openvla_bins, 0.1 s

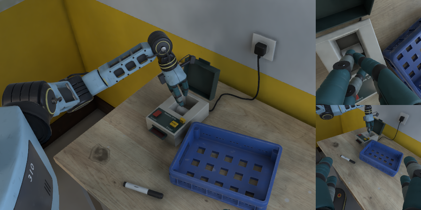R 61 226 609, 3 -33 94, 97 -22 -11, 112, tips 19 -66 131, 19 66 131, -19 66 131, -19 -66 131. L 87 -28 1177, 37 73 57, 38 44 -81, 0, tips 18 -19 128, 19 -30 141, -19 -10 139, -19 11 140. Camera 963, -9 -69 -72

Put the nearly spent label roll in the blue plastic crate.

128 128 128 128 128 128 255 128 128 128 128 128 128 128 128 128 128 128 128 129 133 134 128 128 128 0 128 128 128 128 131 127 128 128 128 128 128 128
